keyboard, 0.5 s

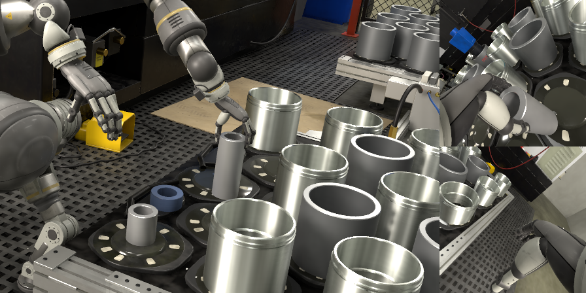R -166 451 1125, 0 100 0, 90 0 -43, 81, tips 13 -10 103, 18 89 104, 3 89 105, -11 90 102, -24 88 86. L 110 637 1582, 0 100 -1, -99 0 11, 57, tips 13 -6 105, 19 -75 105, 3 -76 105, -11 -71 102, -23 -70 92. Camera 833, 5 38 92, 99 -13 0

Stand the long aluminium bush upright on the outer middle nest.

L> a4 f2 w115 q9 x15
